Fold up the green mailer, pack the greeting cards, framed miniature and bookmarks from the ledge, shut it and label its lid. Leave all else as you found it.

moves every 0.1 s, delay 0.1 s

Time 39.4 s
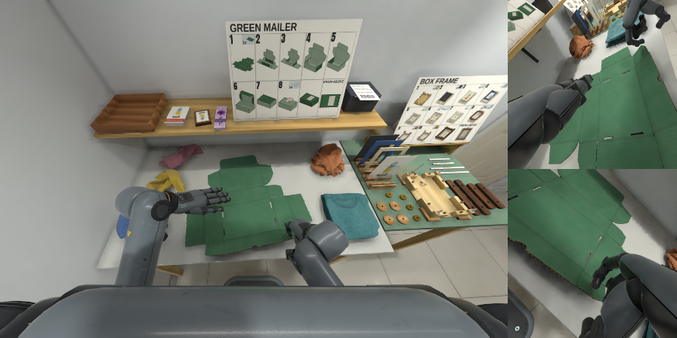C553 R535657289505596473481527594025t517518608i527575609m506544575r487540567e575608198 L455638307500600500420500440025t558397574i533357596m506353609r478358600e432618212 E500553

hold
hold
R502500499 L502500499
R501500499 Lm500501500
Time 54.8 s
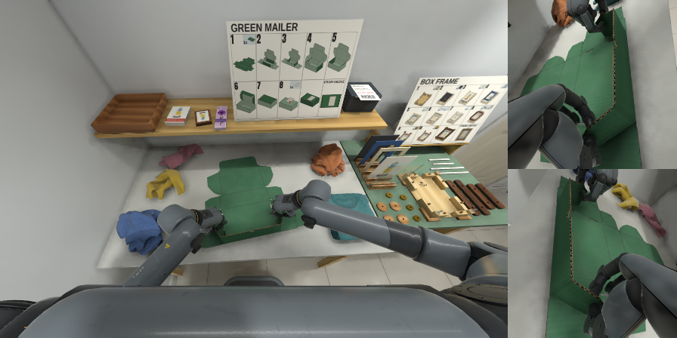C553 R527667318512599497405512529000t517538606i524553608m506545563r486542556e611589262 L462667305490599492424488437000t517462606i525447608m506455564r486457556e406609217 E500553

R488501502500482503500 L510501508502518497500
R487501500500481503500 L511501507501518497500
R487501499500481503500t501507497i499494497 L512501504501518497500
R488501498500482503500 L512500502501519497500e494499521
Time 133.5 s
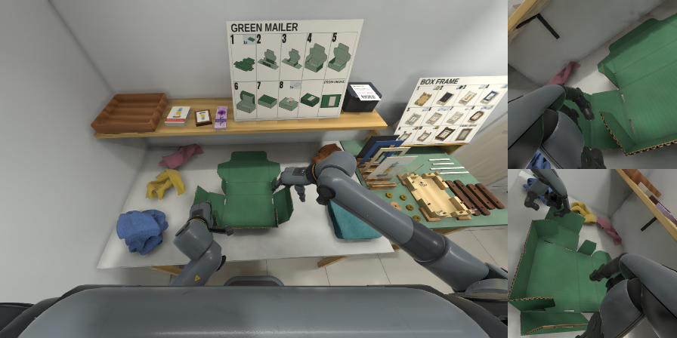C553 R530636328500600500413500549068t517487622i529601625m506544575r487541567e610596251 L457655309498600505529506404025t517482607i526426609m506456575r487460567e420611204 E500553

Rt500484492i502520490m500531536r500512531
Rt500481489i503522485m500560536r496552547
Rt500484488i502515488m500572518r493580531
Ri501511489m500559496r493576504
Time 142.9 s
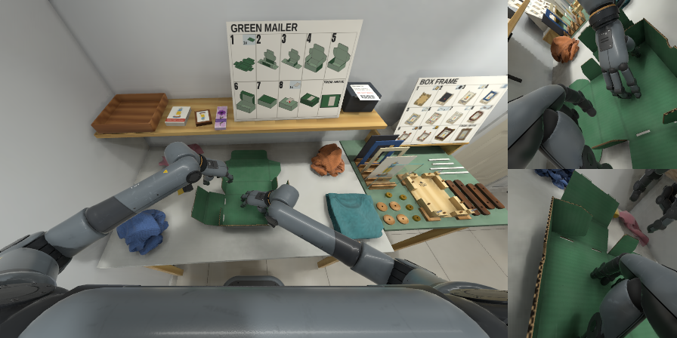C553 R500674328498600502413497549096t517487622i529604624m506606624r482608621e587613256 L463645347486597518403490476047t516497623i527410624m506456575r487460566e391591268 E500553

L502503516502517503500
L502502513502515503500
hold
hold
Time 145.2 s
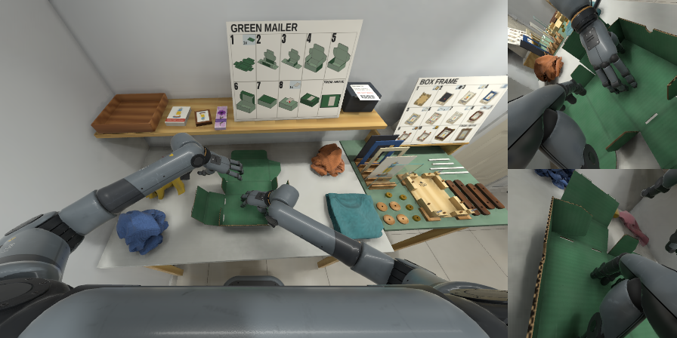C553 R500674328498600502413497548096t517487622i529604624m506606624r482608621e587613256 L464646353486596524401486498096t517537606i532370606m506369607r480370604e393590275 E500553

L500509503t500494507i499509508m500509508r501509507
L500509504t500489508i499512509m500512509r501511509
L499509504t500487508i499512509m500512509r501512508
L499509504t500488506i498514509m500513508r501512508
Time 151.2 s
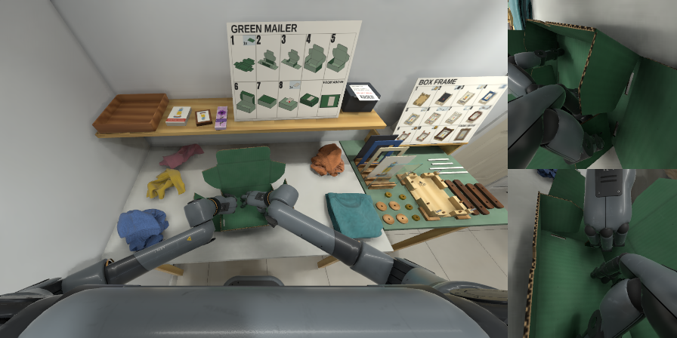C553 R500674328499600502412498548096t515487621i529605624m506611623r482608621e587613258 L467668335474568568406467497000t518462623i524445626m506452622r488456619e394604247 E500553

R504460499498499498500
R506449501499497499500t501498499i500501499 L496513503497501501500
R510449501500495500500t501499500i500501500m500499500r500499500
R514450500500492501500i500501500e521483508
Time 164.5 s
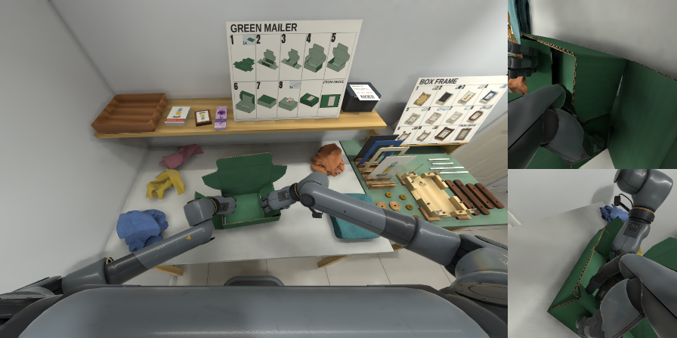C553 R520663324497598519401500486032t518524623i526572624m506572624r485569621e609592265 L466670335474569568406467498000t518462623i524445625m506452622r488456619e394603247 E500553

R498505503501500491500t499514497i500493499
R498504503501500494500t499516497i499492499m500498500r500498500
Rt500516496i499492498m500497499
Rt500517496i499491498m500497499r500498500
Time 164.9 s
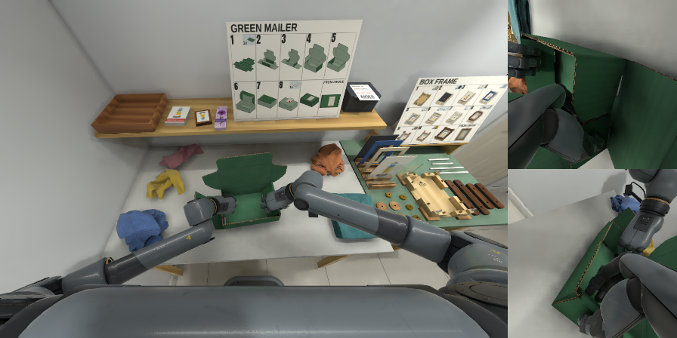C553 R521663325506598520401509487026t517527623i526569624m506570623r486568621e607593266 L466670335474569568406467498000t518462623i524445625m506452622r488456619e394603247 E500553

Rt500518495i499491498m500497499r500498500
Rt500519495m500497500
Rt501520494i500492498
R496502502t501520494
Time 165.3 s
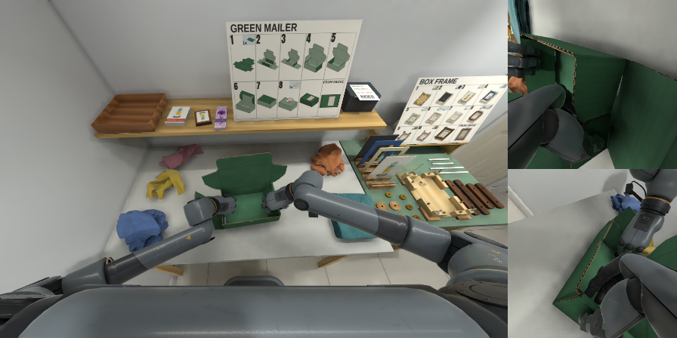C553 R521664325506598520401509487020t517529623i525566624m506566623r486566621e607593266 L466670335474569568406467498000t518462623i524445625m506452622r488456619e394603247 E500553

Rt501521494i500492498m500499500
Rt501521493i500492498
Rt501522493i500492498
Rt501522492i500492497m500499499
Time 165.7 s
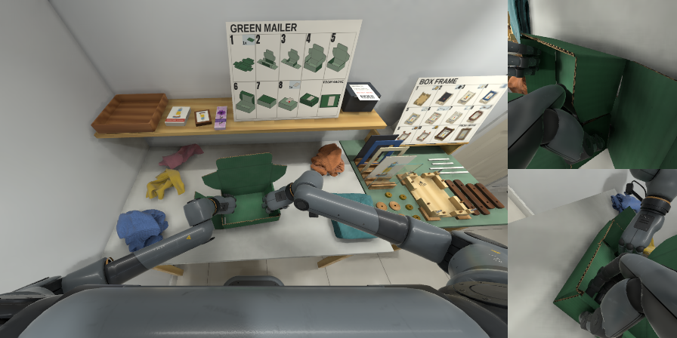C553 R522664325507598520401509487017t517530622i525564623m506565623r486566621e607593266 L466670335474569568406466498000t518462623i524445625m506452622r488456619e394603247 E500553

Rt501523491i500492497
Rt501523491i500492497m500499499
R495503502499499499500t501525491i499490498m500496500r500497500
R497505503499499496500i499489497m500496500
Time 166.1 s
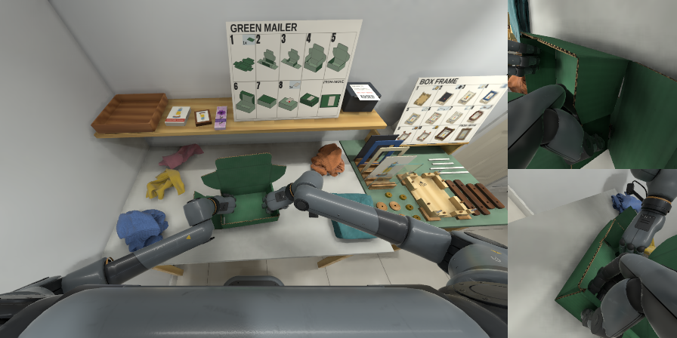C553 R522664325507598519401510487011t517535621i525561623m506563622r486565621e607593266 L466670335474569568406466498000t518462623i524445625m506453622r488456619e394603247 E500553

R500507504498499502500t502524491i499488497m500496500r500497500
R502508504498500511500t502524490i499487496m500496499r500497500
R502510504498500511500t504525489i499486495
R501512504t504525489
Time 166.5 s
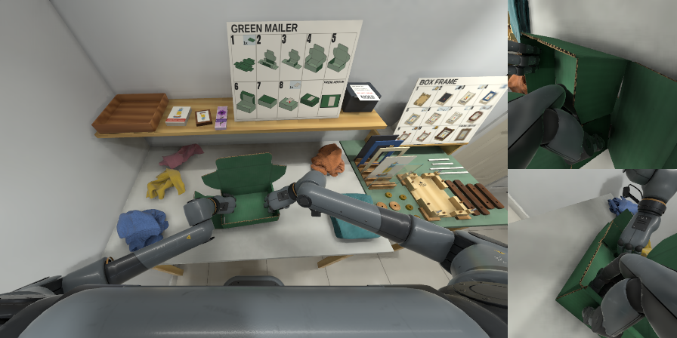C553 R523665325498598518401501486007t517537621i525561623m506561622r486562621e609592266 L466670336474569568406466498000t518462623i524445625m506452622r488456619e394604248 E500553

R500513504t504526488i499485494m500496498r500494498
R500513504t504526488i499484494m500495498
hold
hold
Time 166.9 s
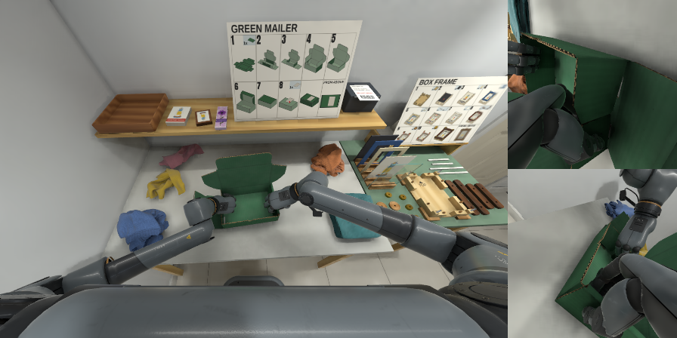C553 R523665326497598517401500486007t517537621i525560623m506561622r486560621e609592266 L466670336474569568406466498000t518462623i524445625m506452622r488456619e394604248 E500553

hold
R500509504
R500506504
R500503504
R499500504r500498499
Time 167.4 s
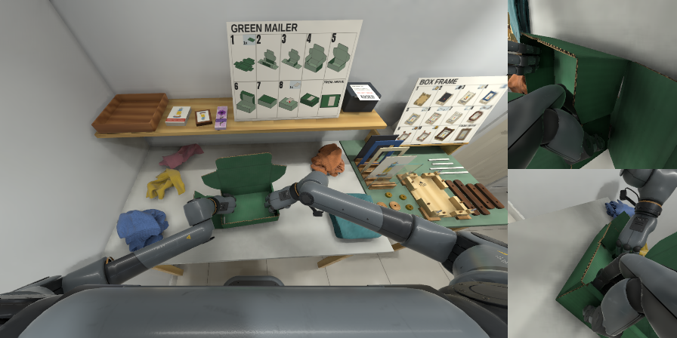C553 R523665325498599517401500486004t517539620i525559623m506560622r486560621e609591266 L466670335474569568406466498000t518462623i524445625m506453622r488456619e394603247 E500553

R499500504
R499500503r500497499
Rr500495498
hold
Rt504527487i499483493m500493498
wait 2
R499503503
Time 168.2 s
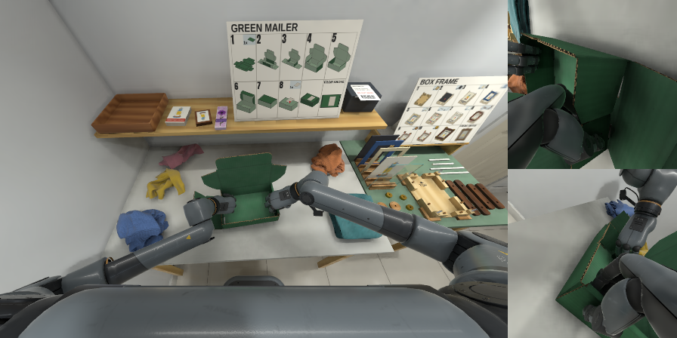C553 R523665325498599517401500486003t517539621i525559623m506560623r486560621e609591266 L466670335474569568406467498000t518462623i524445625m506452622r488456619e394603247 E500553

R499506503
R499508503
R499511503
R499513503
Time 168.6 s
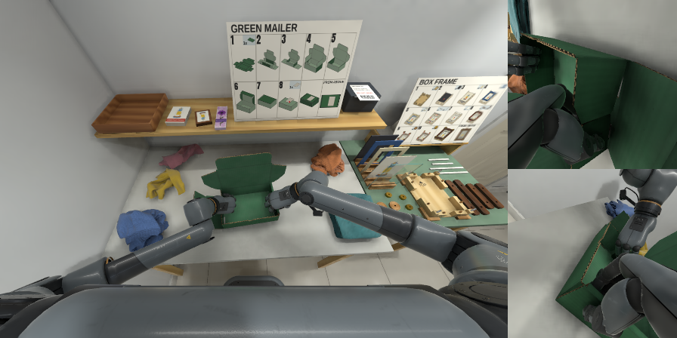C553 R523665326498598517401500486003t517539621i525558623m506559622r486560620e609592266 L466670336474569568406466498000t518462623i524445625m506452622r488456619e394604248 E500553

R499514503
R499515503
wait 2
R499514503
Le509509489
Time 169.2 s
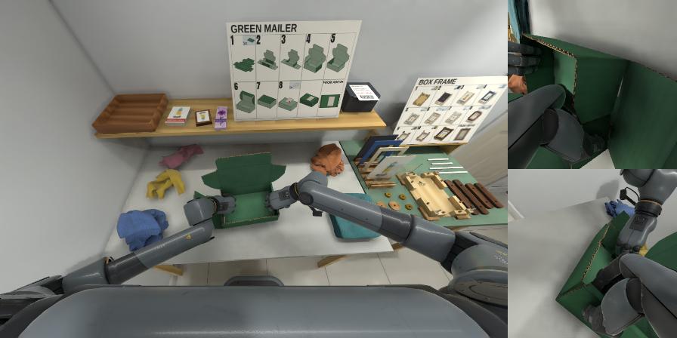C553 R523665326497598518401500486003t516539621i525558623m506559622r486559620e608592267 L466670336474569568406466498000t518462623i524445625m506452622r488456619e394604248 E500553

Le519518478
Le524521474
Le527520474
Le531519475
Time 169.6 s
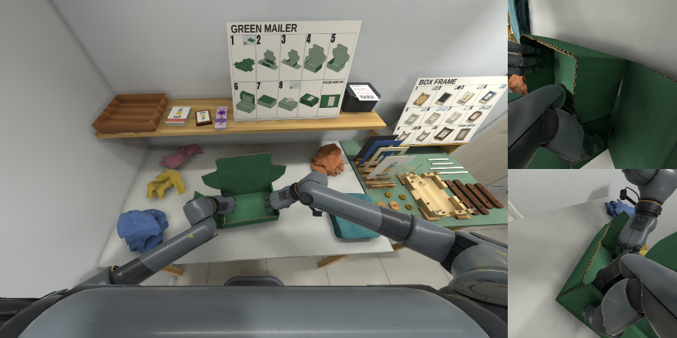C553 R523665326497598518401500486003t516539621i525558622m506559622r486559620e608592267 L466670336474569568406467498000t518462623i524445625m506452622r488456619e403611238 E500553

Le533517476
Le524511485
hold
hold
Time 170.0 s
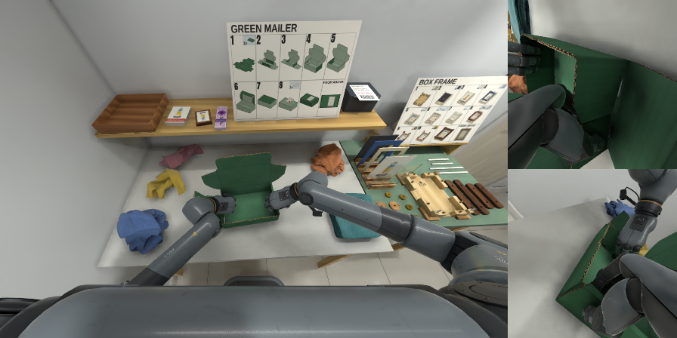C553 R523665326497598518401500486003t516539621i525558622m506559622r486559620e608592267 L466670336474569568406467498000t518462623i524445625m506452622r488456619e412616231 E500553

Lt504466483i498522489
R499512503 Lt501483494i499511496m500502499
R499511503 L501505500t500501500i500499500m500499500
R499510503 L500487500r500499500
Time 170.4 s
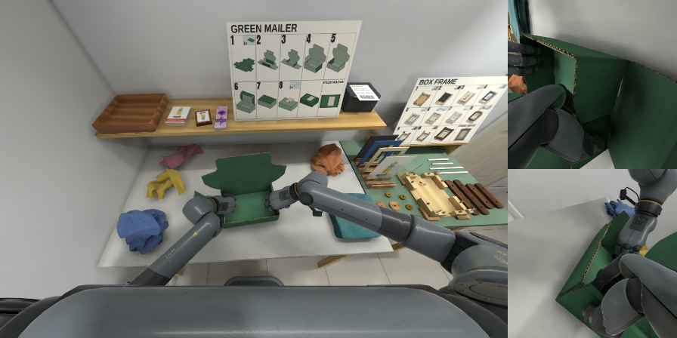C553 R523665326497598518401500486003t516539621i525558623m506559622r486559620e608592266 L466670336474569568406466498000t518464624i524445625m506452622r488456619e412615231 E500553

L498466500498500499500
L493456498497500496500m500499500r500498500e485492499
L489459493495499492500t500500499i500500499m500499500
L484469490493499488500t499506500i501493500m500491501r499492500
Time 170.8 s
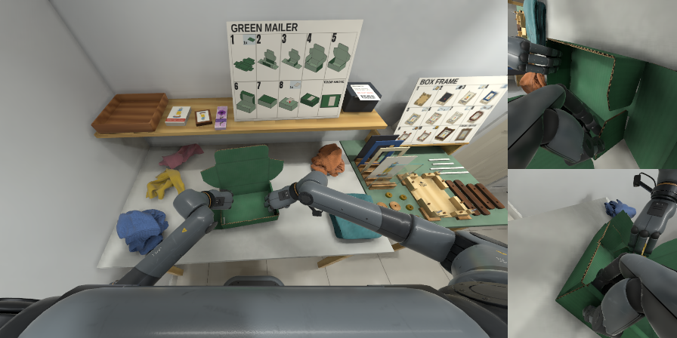C553 R522665326497598517401500486003t516539621i525558623m506559622r486560620e608592266 L463654333478573564404472499000t518464623i524444625m506451622r487454618e406612230 E500553

L481479490491499485500t499503500i500497500m500493502r499491501
L478484489491499484500t499506500i501493500m500489502r499490501
L478486489491498484500t499502500i500499499m500494501r499490502
L478487489491498484500t499507500i501493499m500491500r499489502e483480485
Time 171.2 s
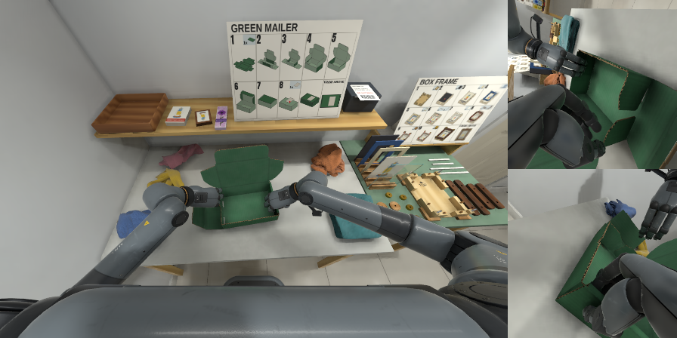C553 R522665326497598517401500486003t516539621i525558623m506559622r486560620e608592266 L456646327495584555400494499015t517469623i525438625m506439624r486442620e395603224 E500553

L478490491492499484500t500511500i501489500m500488500r499489501e486482486
L477497495492499484500t500514500i501486500m500485500r499486501e489486491
L474504500491499484500t500509500r499489500e494492496
L471509504491498484500r499492500
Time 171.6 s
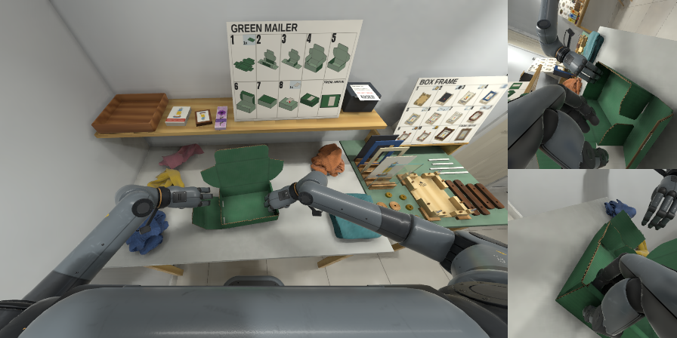C553 R522665326497598518401500486003t516539621i525558623m506559622r486560620e608592266 L446643323514588544402518497041t517482624i526424625m506424624r485427621e391597220 E500553

L470512506491498484500
L471514506491499484500
L471514505492499484500
L471514505492498484500
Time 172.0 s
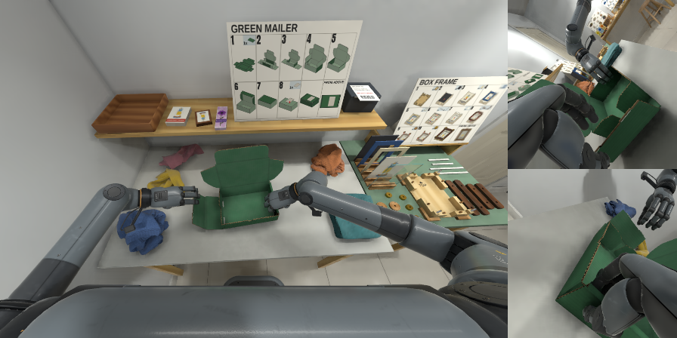C553 R522665326497598518401500486003t516539621i525558623m506559622r486560620e608592266 L434649324535587534409540491044t517483624i526423624m506423624r485423621e392600223 E500553

L473512504492498486500
L483508504495499491500
L494504503498500497500
hold
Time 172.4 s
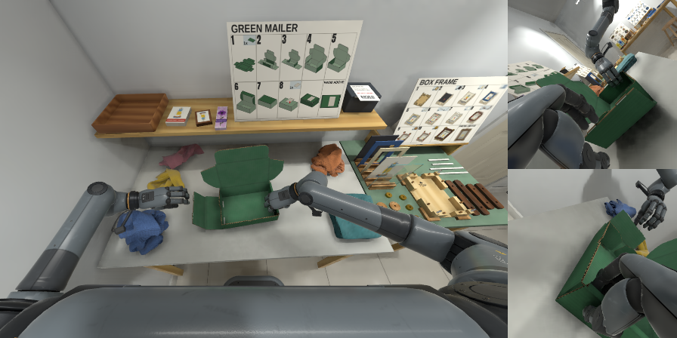C553 R523665326497598517401500486003t516539621i525558623m506559622r486560620e609592266 L427651324547583529416552487044t517483624i526423624m506423624r485423621e394602227 E500553

hold
L500522499499499500500
L501541498
L506536500500499500500
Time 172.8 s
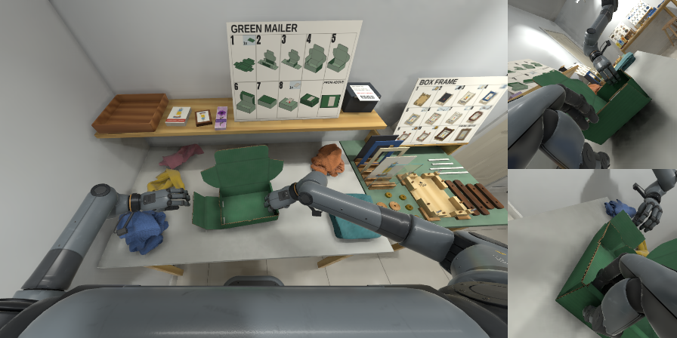C553 R522665326497598518401500486003t516539621i525558623m506559622r486560620e608592266 L427660324547584529416552486044t517483624i526423624m506423624r485423621e396604228 E500553

L511520503
L516509504
L519501506r500499500
L518493506500500499500
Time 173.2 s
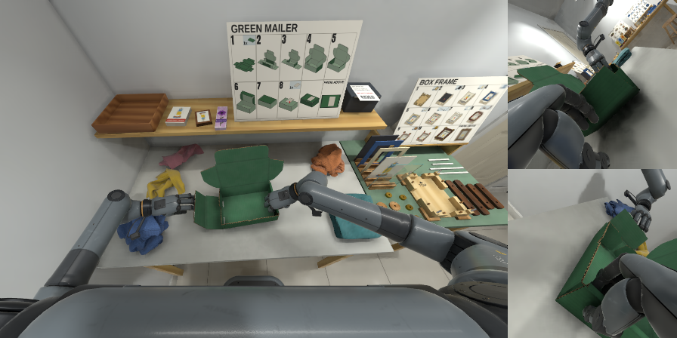C553 R522665326497598518401500486003t516539621i525558623m506559622r486560620e608592266 L433665325546584529416552485044t517483624i526423624m506423624r485423621e399607229 E500553

L518488505500500496500t500499500i500501500m500501500r500501500
L519488505501500493500t500495500i500502500m500500501
L521491506502500491500t501491499i500504500m500501500
L522494506502500490500t500501500i500501500e508507504
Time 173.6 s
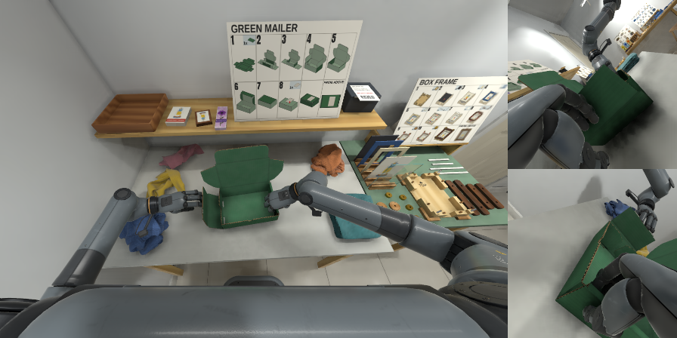C553 R522665326497598518401500486003t516539621i525558623m506559622r486560620e608592266 L442660326553579531421559486038t517479623i526425624m506424624r485424621e401609229 E500553

L523496506501500491500i500499500
L522497506501500493500
L523498506500500494500i500497500
L524499506
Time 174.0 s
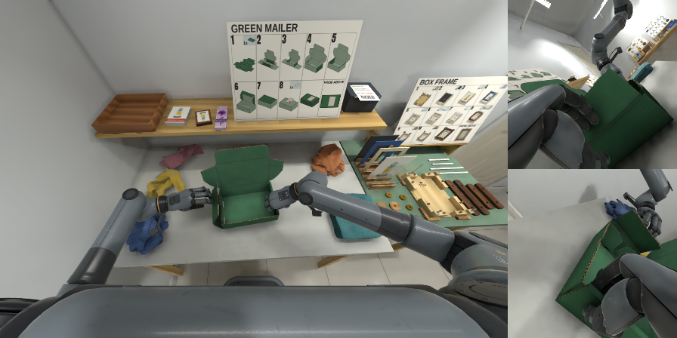C553 R522665326497598518401500486003t516539621i525558623m506559622r486560620e608592266 L452657328562572532428568487042t517483624i526425624m506424624r485424621e405611231 E500553

L525500507i500497501
L523500506500500504500
L521500506499500507500
L519502505498500508500
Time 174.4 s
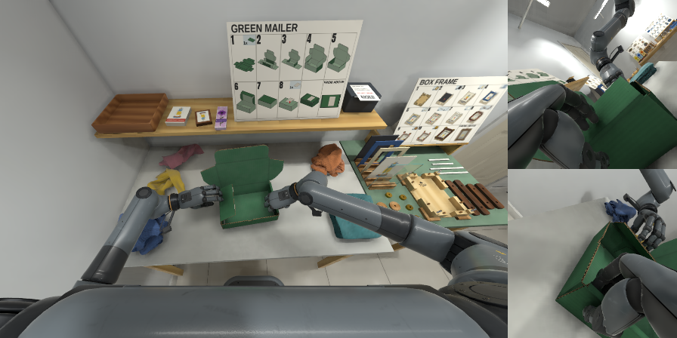C553 R522665326497598518401500486003t516539621i525558623m506559622r486560620e608592266 L462657330559574531425565487043t517483624i526423625m506424624r485424621e407613232 E500553

L516502504498500509500t500501500i500498500m500498501r500499500
L513503503498500510500i500499500
L510504502498500511500m500499500
L506503502499500507500
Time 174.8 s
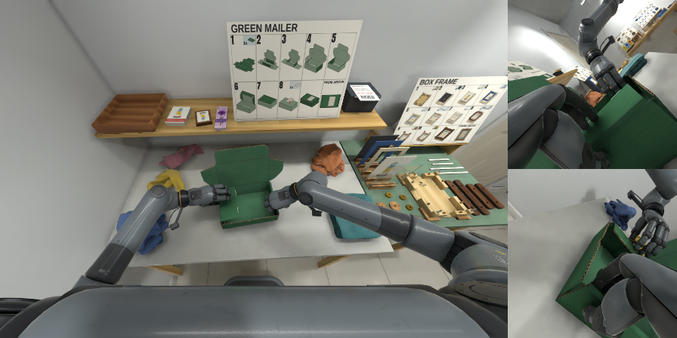C553 R522665326497598518401500486003t516539621i525558623m506559622r486560620e608592266 L467658330548583529417553485046t516484624i526421625m506423625r485423621e404611233 E500553

Li500501499
hold
hold
L502503502500499506500t501499500i500503500m500501500r500501500
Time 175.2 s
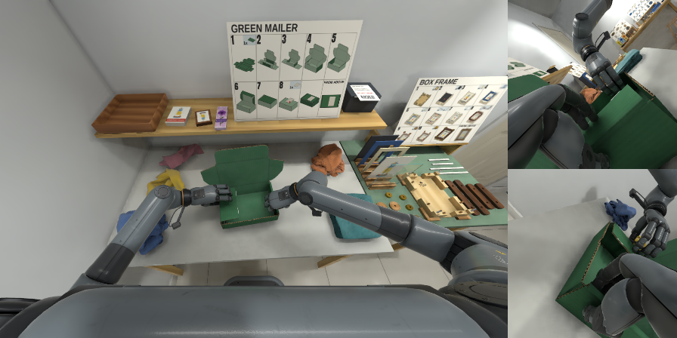C553 R522665326497598518401500486003t516539621i525558623m506559622r486560620e608592266 L468658331546584529415551485047t516485624i526421624m506423624r485423621e404611233 E500553

L503505503499499513500t501494500r500504500
L504506503499499516500t501492499i500503500
L503506504500499515500i500503500m500501500r500504500
L503506503501499514500i500503500m500502500
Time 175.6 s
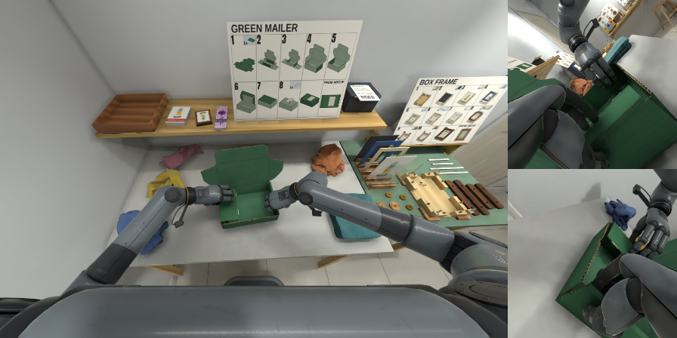C553 R523665326497598518401500486003t516539621i525558623m506559622r486560620e608592266 L468660331527592529407533484042t517482623i526423624m506424624r485427621e401609235 E500553

L502506502502499514500i500503500
R502510501 L502506502502499514500t500496500
L502506503502499512500t500495500i500504500m500501500r500502500
L502505503501500508500m500502500
